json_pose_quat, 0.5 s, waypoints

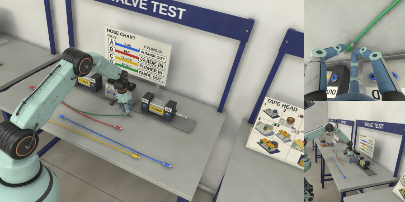R 620 -98 36, 14 -13 -98, 72 70 1, 17, tips 0 -32 146, 8 4 147, -7 4 147. Base. Camera -435 -690 1032, 74 30 -60, 45 -89 11
{"arm": {"position": [0.620, -0.098, 0.036], "rotation": [0.092, 0.388, 0.917, -0.033], "gripper": 0.017, "thumb": [0.000, -0.032, 0.146], "index": [0.008, 0.004, 0.147], "middle": [-0.007, 0.004, 0.147]}, "base": [0.000, 0.000, 0.000]}

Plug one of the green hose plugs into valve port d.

{"arm": {"position": [0.621, -0.101, 0.017], "rotation": [0.093, 0.391, 0.915, -0.031], "gripper": 0.016, "thumb": [0.000, -0.032, 0.147], "index": [0.007, 0.004, 0.146]}}
